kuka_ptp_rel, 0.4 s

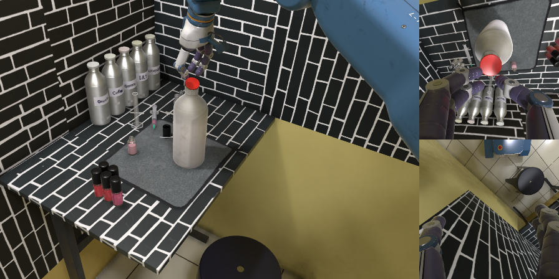R joints 158 0 92 0 -65 -90, 549 -225 443, 0 0 -100, 0 100 0, 126, tips 0 -75 146, 12 74 147, -12 74 147. L joints 117 13 48 -6 -52 -65, 752 357 293, 26 5 -97, -55 83 -11, 17, tips 0 18 145, 12 -18 146, -12 -14 147. Torso joints 842. Camera -39 563 703, 75 -26 -61, -28 -96 7

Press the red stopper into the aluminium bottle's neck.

R: PTP_REL {A1 -0.06, A2 -0.05, A3 -0.07, A4 0.04, A5 -0.03, A6 0.00}
L: PTP_REL {A1 0.37, A2 0.04, A3 1.50, A4 -0.71, A5 2.47, A6 9.23}
L: GRIP(4.5)
L: SET_thumb({thumb_x 0.0, thumb_y -4.6, thumb_z 0.0})
L: SET_index({index_x 0.0, index_y 4.4, index_z 0.0})
L: SET_middle({middle_x 0.0, middle_y 5.5, middle_z 0.1})
